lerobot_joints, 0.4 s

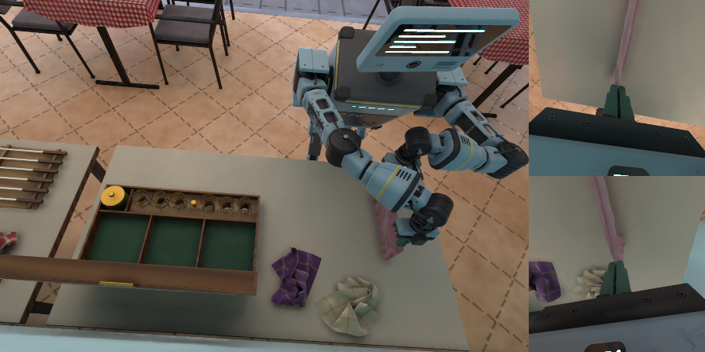R joints 123 -12 -84 41 82 -91 -127, 625 74 151, 14 1 -99, 0 100 1, 2. L joints 121 27 -80 124 93 -99 97, 380 76 152, 6 1 -100, -1 -100 -1, 2. Torso joints 372. Base. Camera 918 -418 1022, -50 3 -86, -5 100 6
{"right_j1.pos": 123.1, "right_j2.pos": -11.7, "right_j3.pos": -84.1, "right_j4.pos": 41.5, "right_j5.pos": 82.2, "right_j6.pos": -90.7, "right_j7.pos": -126.9, "right_grip.pos": 2, "left_j1.pos": 120.5, "left_j2.pos": 27.3, "left_j3.pos": -80.0, "left_j4.pos": 124.5, "left_j5.pos": 93.4, "left_j6.pos": -99.1, "left_j7.pos": 96.9, "left_grip.pos": 2, "t1.pos": 372.0, "forward.pos": 0.0, "left.pos": 0.0, "turn_left.pos": 0.0}

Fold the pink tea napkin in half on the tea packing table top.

{"right_j1.pos": 120.4, "right_j2.pos": -4.3, "right_j3.pos": -82.7, "right_j4.pos": 51.6, "right_j5.pos": 82.2, "right_j6.pos": -87.8, "right_j7.pos": -123.9, "right_grip.pos": 1, "left_j1.pos": 120.3, "left_j2.pos": 21.8, "left_j3.pos": -83.1, "left_j4.pos": 121.5, "left_j5.pos": 91.7, "left_j6.pos": -100.5, "left_j7.pos": 99.1, "left_grip.pos": 1, "t1.pos": 372.0, "forward.pos": 0.0, "left.pos": 0.0, "turn_left.pos": 0.0}
